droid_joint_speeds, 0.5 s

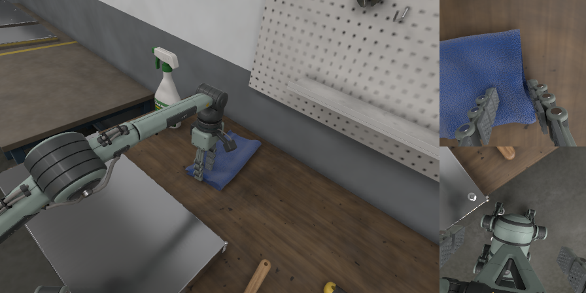R joints 155 4 -110 67 -26 105 -120, 403 57 243, 0 0 -100, 0 -100 0, 116. L joints 132 14 126 55 31 85 -85, 553 576 27, 0 0 -100, -55 -83 0, 42. Torso joints 208. Camera 519 38 577, 10 76 -64, 99 -4 11

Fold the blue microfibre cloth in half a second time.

[0.00, 0.00, 0.00, 0.00, 0.00, 0.00, 0.00, 0.00, 0.03, -0.04, 0.00, 0.09, 0.00, -0.04, -0.01, 0.59, 0.000]
